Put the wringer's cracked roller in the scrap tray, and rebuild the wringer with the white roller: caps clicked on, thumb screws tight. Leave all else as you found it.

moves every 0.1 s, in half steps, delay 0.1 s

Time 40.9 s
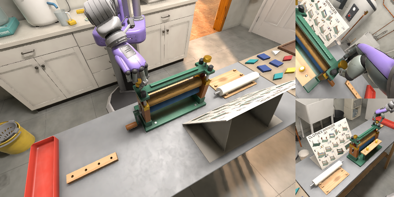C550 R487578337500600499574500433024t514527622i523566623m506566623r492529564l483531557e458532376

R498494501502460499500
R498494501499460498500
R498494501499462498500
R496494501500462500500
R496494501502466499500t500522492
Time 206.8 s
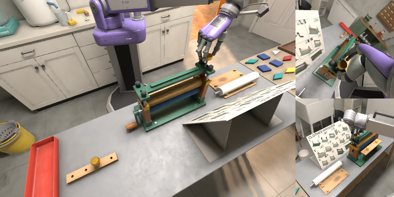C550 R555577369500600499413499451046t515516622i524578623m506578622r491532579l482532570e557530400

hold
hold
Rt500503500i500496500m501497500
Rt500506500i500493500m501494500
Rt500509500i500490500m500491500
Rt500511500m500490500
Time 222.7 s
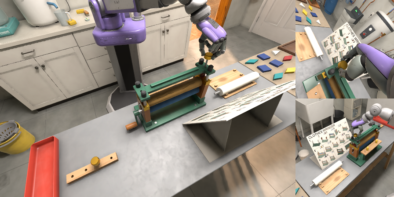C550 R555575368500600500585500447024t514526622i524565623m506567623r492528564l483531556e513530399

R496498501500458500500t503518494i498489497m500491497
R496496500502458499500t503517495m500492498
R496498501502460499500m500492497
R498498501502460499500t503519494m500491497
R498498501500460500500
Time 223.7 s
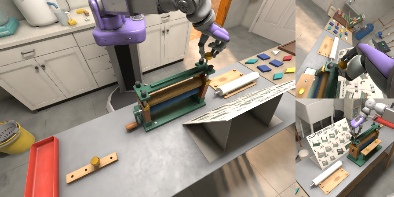C550 R555575368500600499599500517024t515526622i525565623m507567623r492528564l483531556e512529381

R498496501502482499500
R498496501500492500500
hold
hold
hold
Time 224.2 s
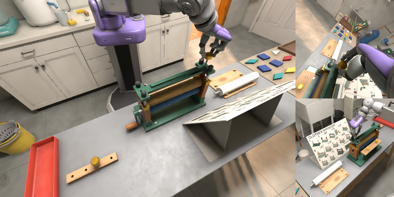C550 R555575368500600500596500528024t515526622i525565623m507567623r492528564l483531556e514529377

R496498501
hold
hold
R497498503
hold
hold
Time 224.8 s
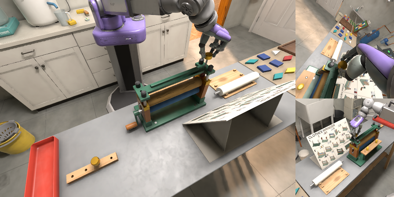C550 R555575368500600500596500528024t515526622i525565623m507567623r492528564l483531556e514529377

hold
R496488501
R497476503
R497462503
R496454500t504519494
R485452493500504500500
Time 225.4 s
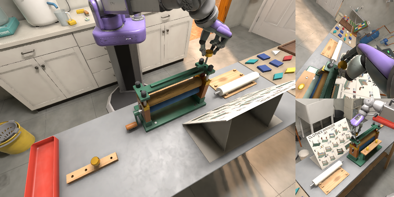C550 R555571369500600500596500528024t515526622i525565623m507567623r492528564l483531556e514526377

R470460484500510500500
R445478469500518500500
R425492456500524500500
R407498448500528500500
R399498442500530500500
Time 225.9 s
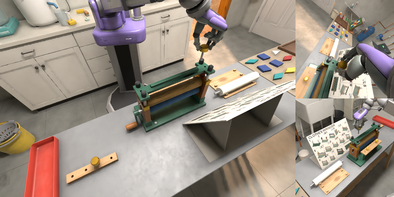C550 R543564361500600500599500514024t516526622i525565623m507566623r492528564l483531556e500520374

R398496440500532500500
R398496440500532500500
R399496442498532501500
R398496440499532503500
R397496439501532502500
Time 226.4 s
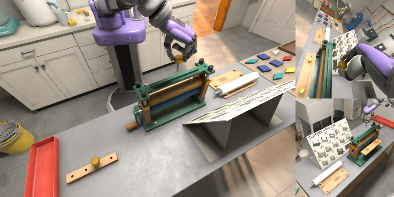C550 R519564347501600500599499489024t516526622i525565623m507566623r492528564l483531556e481520369

R397496437500532500500
R396496441498532501500
R396496446498532501500
R401498448498532501500
R404504445499532503500t501520494
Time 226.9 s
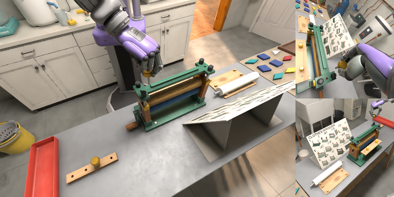C550 R493563331501600500592499461024t516526622i525565623m507566623r492528564l483531556e460520362

R410514438499530503500
R417526433498528501500
R422546429500524500500t502518494
R429564431501520502500
R438572432499518503500
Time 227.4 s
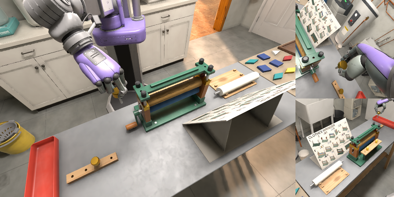C550 R471569315501600500579500439024t515526622i525565623m507566623r492528564l483531556e444524353

R445572435498518501500t502517495m499492497
R450572438498518501500
R452574441498518501500i497490498
R461576453498514501500
R471574464498510501500
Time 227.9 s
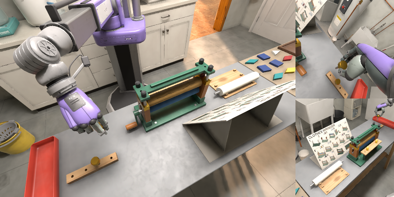C550 R457589298500600501568500427024t515526622i524565623m506566623r492528564l483531556e434541340

R484570476498506501500
R490568485t502516495m501493497
R496570495t502515496i499490498
R501572502t502514496i499491498m500494498
R502570506
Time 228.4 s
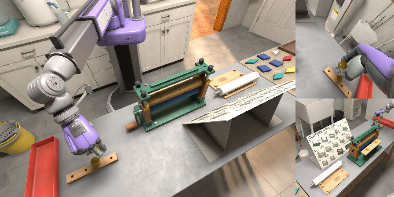C550 R452608291500600501564500424024t515526622i523565623m507566623r492528564l483531556e431557335

R500566506
R498552505t502516495
R497532503
hold
R499500503t502517495i498490498m500493498
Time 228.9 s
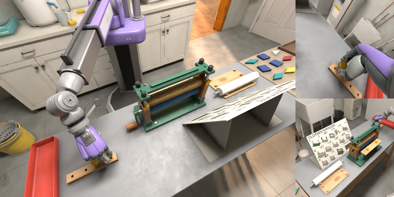C550 R452623292500600500564500424024t515526622i524565623m506567623r492528564l483531556e432570336

hold
R498498501
Rt501515495m500493497
hold
Rt501513496i499491498m500494498
R501496502
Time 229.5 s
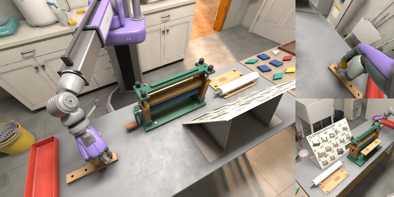C550 R452624292500600500564500424024t515526622i523565623m506567623r492528564l483531556e432571335

Rt502516495m500493498
Rt502517495i498490498
Rt502518494m500492497
hold
Rt502516495m500493497
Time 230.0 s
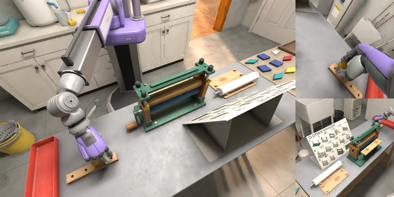C550 R452624292500600500564500424024t514526622i524565623m506567623r492528564l483531556e432571335

R501498504t502515496i498491498
Rm500494498
R501500504
R501500502498500501500t502517495i499491498
hold
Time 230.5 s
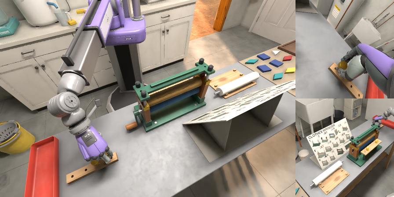C550 R453624292500600500564500424025t514526622i523565623m506566623r492528564l483531556e432571336

hold
hold
R501500502
R501504502
R501506502
R501506502
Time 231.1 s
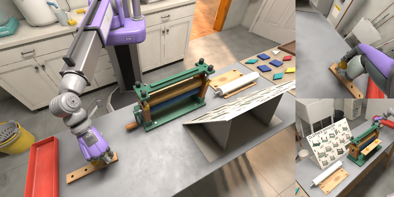C550 R453625292500600500564500424024t514526622i524565623m506567623r492528564l483531556e433572336

R501506502
R499508503
R498508501
R498506501
hold
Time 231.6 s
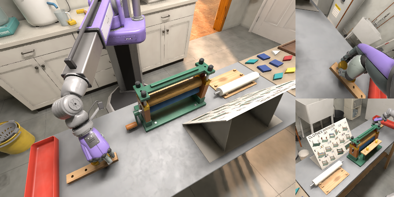C550 R453628292500600500564500424024t514526622i524565623m506567623r492528564l483531556e433574336

R499500503
R499498503
hold
Rt502513496i499493498m500495498
Rt501504499i500498499m500498499r500500499
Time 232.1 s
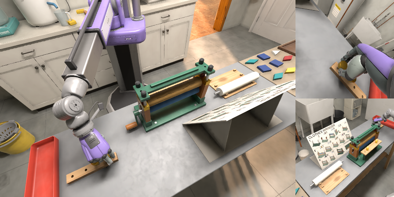C550 R453629292500600500564500424024t514526622i524565623m506567623r492528564l483531556e433575336

Rt500499500i500501500m500501500r500500501
Rr499500500
Rt500499500m500501500r500500499
Ri500501500m500501500r500500499
Rt500497500i500503500m500503500
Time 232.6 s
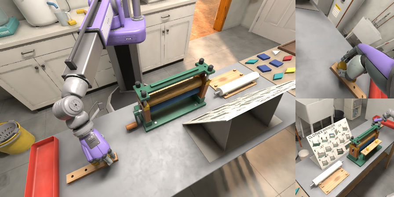C550 R453629292500600500564500424029t514524622i524567623m506569623r492528565l483531557e433575336

Rt500494500i500508500m500506500r500500503l500500502
Rt500492500i500511500m500509500l499500508
Rt501495500i500508500r499502507l499500507
Rt501498500m500503500r499501506l499502507
Rl500501506
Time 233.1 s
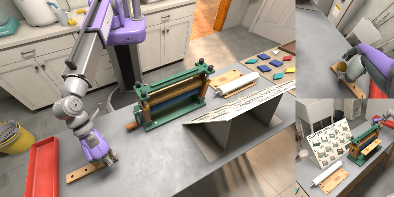C550 R453629292500600500564500424046t515517622i524578623m506578623r492529571l482530563e433575336

Rr500501503l500501506
Rr500501503
Rr500501503
Rr500501502l501501502
hold
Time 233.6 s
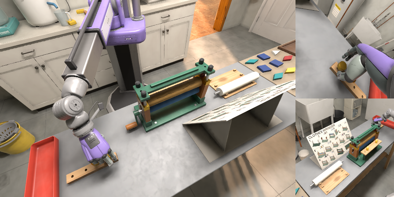C550 R453629292500600500564500424046t515517622i524578623m506578623r492531577l482532570e433575336

R499496503
R499488503
R498474501
R497454499
R498436501
R500428504
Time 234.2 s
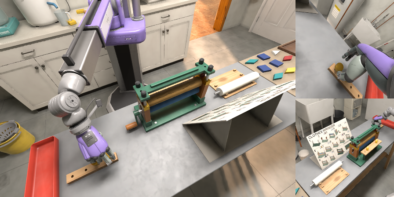C550 R453622291500600499564500424046t515517622i524578623m506578623r492531578l482532570e433571336

R502426512
R507422519500496500500
R512418525500492500500
R517412532500488500500
R517410539502488499500
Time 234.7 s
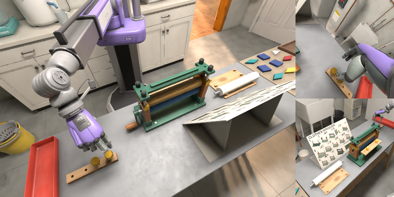C550 R455602295499600499567500426046t515517622i524578623m506578623r492531578l482532570e434554339

R516410541502488499500
R512414543502490499500
R515416544500488500500
R520420548500488500500
R530434557502484499500
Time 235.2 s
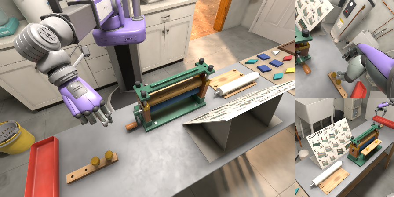C550 R460580306499600499575500433046t515517622i524578623m506578623r492531578l482532570e436535346

R539450569502480499500
R546470576502478499500
R549486582502476499500
R549492584501476497500
R549492582501476497500
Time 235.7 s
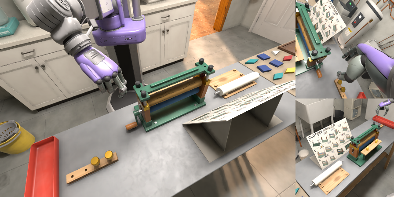C550 R471571324499600500585500448046t515517622i524578623m506578623r492531578l482532570e442526359

R548490576500476500500
R548490569500478500500
R539508558502482499500
R526530541502488499500
R512546521
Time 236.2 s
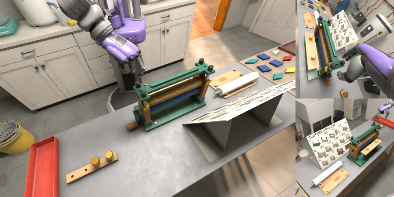C550 R483572342499600499594500465046t515517622i524578623m506578623r492531578l482532570e452528373

R501550508
R496540501
R498528501
R498520501
R499518503500498500500
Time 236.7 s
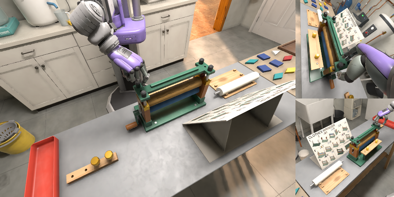C550 R483582343500600500594500465046t515517622i524578623m506578623r492531578l482532570e452535374

R498516501
R500512500
R498508501
hold
hold
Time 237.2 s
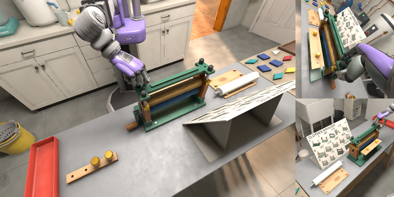C550 R483585343500600500594500466046t515517622i524578623m506578623r492531578l482532570e452538374

hold
R501496504t500503500i500496500m500496500
R503496503499502498500t500507500i500493500m500493500
Rt500510500i500490500m500490500
R499498503t500511500i500489500m500489500
Rt500511500i500489499m500489500
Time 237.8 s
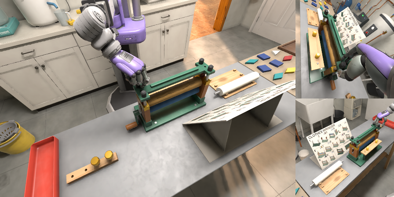C550 R484585343500600500594500465030t515524622i524569623m506569623r492531578l482532570e452538374

Rt500511500m500494500
Rt500504500i500495499m500499500
Rt500499499
Rt501509496i499498499m500493497
Rt503529487i497489497m499483493r500499496l501500497
Rt505537480i497483495m498479490l502499496
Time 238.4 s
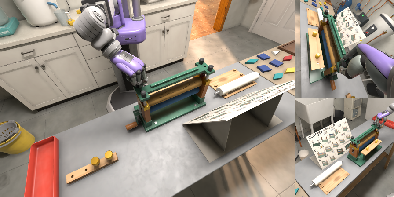C550 R484585343500600500594500465013t515533622i524560622m507562623r492531578l482532570e452538374

Ri497483494r500499496
Rt505537478i497482493m500479489r500499496l502499496
Rt506540474i496480492m504480488r500499496l501499496
Rt506543470i495477490m502477486r500499496l501499496
Rt505544468m499474484r500499496l501499496
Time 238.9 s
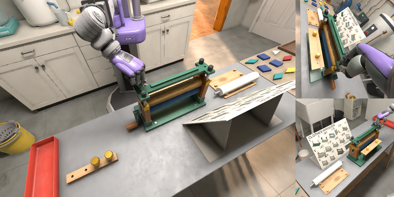C550 R484585343500600500594500465008t517536621i525558622m505560623r492529571l483530563e452538374

Ri494477490r500499496l501500497
Rt505543469m500475485r500499496
R503494503r500499496l500501498
R503492503
R503488503
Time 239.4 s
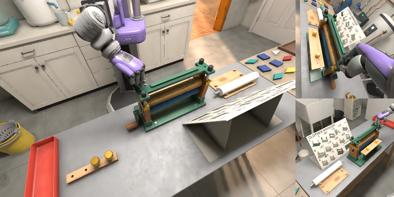C550 R484585343500600500594500465007t518537621i526558622m505559622r492528567l483530558e452538374

R503486503t504543469i493477490r500500497l500501499
R503484503
R501486504
Rt505542470i494474489r499501498
hold
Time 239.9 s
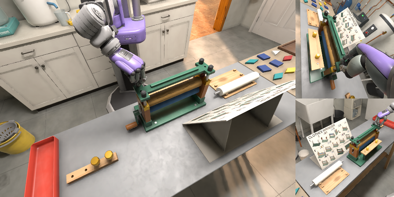C550 R484583343500600500594500465007t517537621i524560622m504560623r492528564l483531557e452537374

hold
hold
Rt504539473i494478490m500476485
Rt502533481i495482493m500479489r500500499
Rt500526487i495486495m501483492l501500500
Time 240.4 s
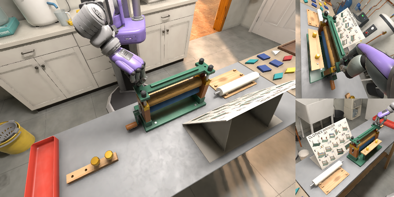C550 R484583343500600500594500465007t515538621i525558622m505561623r492529564l483531556e452537374

Rt500521491i495489496m500485493
Rt503517493i496491497m498486493
Rt508515494i498495498m498486493
Rt510514495i499498499m499487494
Rt510513496
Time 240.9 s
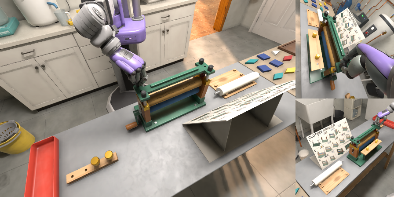C550 R484583344500600500594500465008t509537621i523557621m507563624r492529563l483531556e452537374

Rt507512496m499488495
hold
hold
Rt503512496
hold
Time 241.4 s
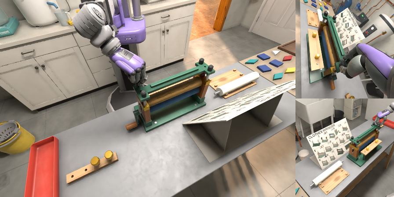C550 R484583343500600500594500465010t514535622i524559622m505562623r492529563l483531556e452537374

hold
hold
hold
R498490501
R498484501
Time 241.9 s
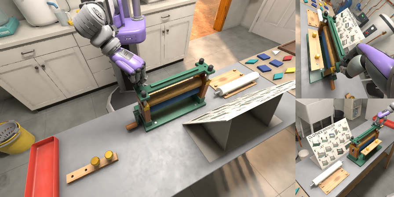C550 R484583343500600500594500465010t515535622i523559622m505561623r492529563l483531556e452537374

R496480501
R496480501
R496470500
R492460497
R472462483502504499500t500513496m501492497
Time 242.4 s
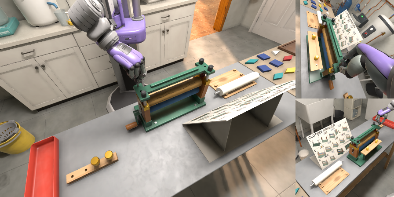C550 R484577343500600499594500465010t515534622i523559622m505561623r492529563l483531556e452533374

R445472468502510499500
R422486453500516500500
R412496448500518500500
R405500447500520500500
R403500447501520502500
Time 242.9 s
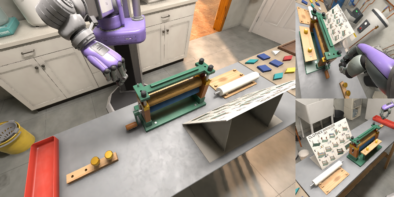C550 R467572333501600501589499455011t515534622i523559622m507562623r492529563l483531556e441528367

R402498445499520503500
R401498442499520503500
R406508444500520500500
R412522444500520500500
R421546449499520503500
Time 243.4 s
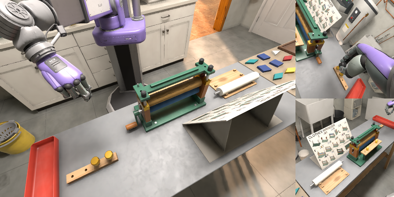C550 R443574318501600501580500440011t514534622i523559622m507562623r492529563l483531556e422528357

R428568452499518503500
R438586462498516501500t502513495i499495499m499491496
R447594467498514501500
R454596475499512503500
R459594477499512503500
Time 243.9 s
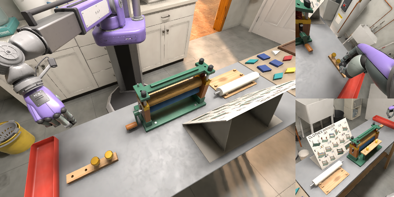C550 R427594307501600501571500429011t515535622i524559622m506561623r492528563l483531556e409543349

R464594479498512501500
R475590484498510501500
R482586492
R487582499
R492580501
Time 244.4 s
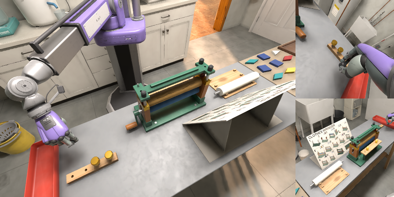C550 R419618302500600501565500424010t515535622i524559622m506561623r492529563l483531556e404563345

R498576501
R501568502
R501558504
R501540504
R501522502
